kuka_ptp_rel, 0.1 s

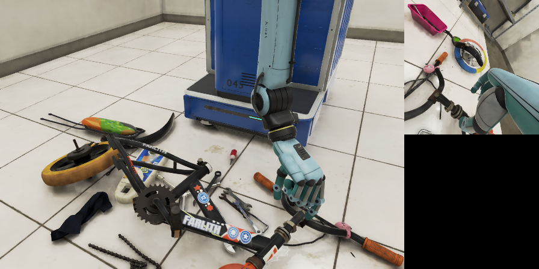R joints -26 62 50 63 -30 -35 -18, 781 323 168, 23 -8 -97, 33 94 0, 43, tips 18 14 148, 18 98 149, 8 52 88, -12 48 79, -25 46 71. Camera 1316 386 695, -73 -42 -54, -49 87 -3

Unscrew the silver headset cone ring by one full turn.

PTP_REL {A1 -0.04, A2 -0.46, A3 0.16, A4 0.37, A5 0.09, A6 -0.06, A7 -0.07}
GRIP(46.5)
SET_thumb({thumb_x 0.0, thumb_y -1.2, thumb_z 0.0})
SET_index({index_x 0.0, index_y 1.2, index_z 0.0})
